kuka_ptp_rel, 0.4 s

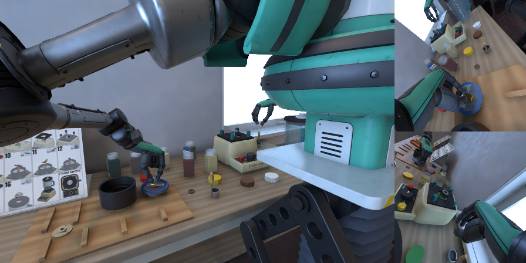R joints -61 139 14 78 -148 -45 -119, 539 -271 150, 12 24 -96, 42 87 26, 10, tips 15 35 124, 21 59 125, 4 60 125, -12 60 122, -27 62 109. L joints 0 70 -19 107 96 -53 -60, 371 290 56, 0 1 -100, -36 93 0, 2, tips 17 -35 124, 16 -60 124, 7 -45 62, -10 -43 56, -22 -42 51. Torso joints 336. Base. Camera -213 372 343, 90 -37 -24, -38 -92 -3

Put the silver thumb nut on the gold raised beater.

R: GRIP(9.8)
L: PTP_REL {A1 10.18, A2 -6.30, A3 -4.54, A4 -7.46, A5 1.56, A6 -16.12, A7 -17.23}
L: GRIP(0.0)
